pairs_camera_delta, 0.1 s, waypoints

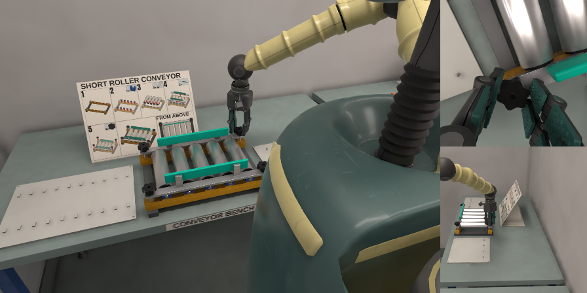R 72 -71 1101, 2 83 56, -93 -20 32, 36. Base. Camera 659, -2 -83 -56

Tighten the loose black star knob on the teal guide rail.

position x=+0 y=-1 z=+1 rotation rx=+1.1 ry=+30.4 rz=+20.6 grip=-36 | base forward=+0 left=+0 turn_left=+0.0
